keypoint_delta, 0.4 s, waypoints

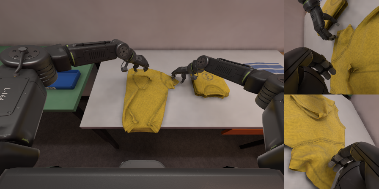R 228 533 494, 0 100 0, -77 0 63, 44, tips 13 11 105, 18 68 105, 4 68 105, -10 69 102, -24 71 91. L -9 449 493, -5 96 28, -98 1 -18, 35, tips 12 -16 104, 18 -63 105, 3 -63 105, -10 -64 102, -24 -65 92. Base. Head 0 54. Camera 1383, 0 82 58, 100 0 0

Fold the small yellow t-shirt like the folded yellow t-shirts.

R499513501501500499501500499t501499500i500500500m500500500r500500500l500501501 L385471458506509432501509472t500500500i500500500m500500500r500500500l500500500 B500500500
